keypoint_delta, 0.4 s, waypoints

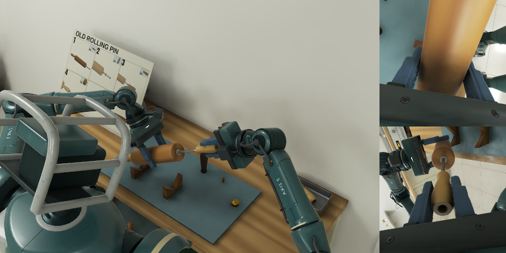R 44 808 904, -64 57 52, 44 82 -35, 25. L -97 949 1018, 45 82 -36, -63 0 -78, 54. Base. Camera 1957, 0 63 78, 100 1 0

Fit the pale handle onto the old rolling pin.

R494504504512521491490480509 L499498500507501507495501492 B500500500
